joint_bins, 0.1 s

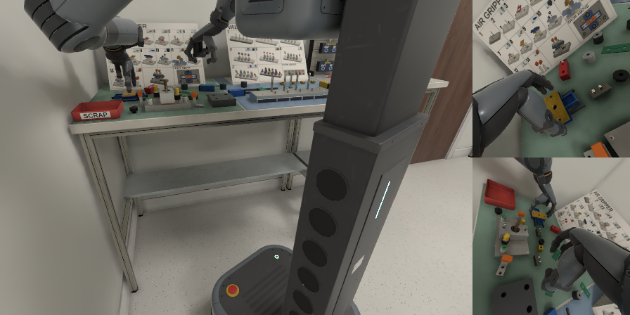R joints 99 59 -104 111 -116 39 -118, 512 -29 987, 1 1 -100, 89 46 1, 21, tips 17 21 108, 26 72 109, 6 44 75, -13 40 67. L joints 42 43 -46 83 49 -53 19, 692 184 905, 0 0 -100, -92 38 0, 82, tips 17 2 124, 28 -95 125, 6 -97 124, -13 -41 66. Torso joints 711. Base. Camera -278 454 1104, 68 -55 -48, -63 -78 1

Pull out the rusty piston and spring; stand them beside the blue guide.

128 128 128 128 128 128 128 54 128 128 128 128 128 128 128 128 128 128 128 128 121 135 130 150 122 120 140 163 128 124 128 127 133 128 128 131 128 128 128 128 128 128 128 128
